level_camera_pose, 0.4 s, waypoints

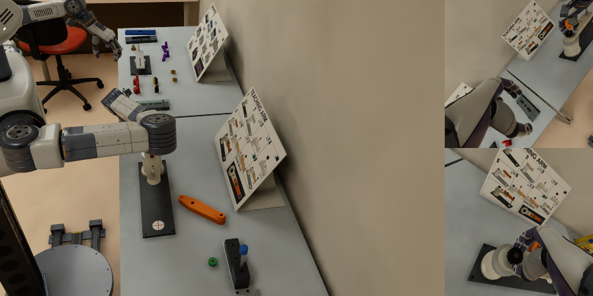R -210 970 1125, 0 100 0, 100 0 -3, 27, tips 10 25 123, 24 68 125, 6 65 124, -11 43 56, -22 42 51. L -429 813 1489, 0 100 0, -99 0 15, 65, tips 15 -7 125, 24 -87 126, 7 -87 126, -10 -41 66, -22 -39 60. Base. Camera 1119, 4 65 76, 100 -6 0
R448743531500600500600500497027t500500500i500500500m500500500r500500500l500500500 L393703622500600500401500515065t500500500i500500500m500500500r500500500l500500500 B500500500

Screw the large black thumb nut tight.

R448742532500600500600500493011t515521494i498490497m499494498 Lm500499500
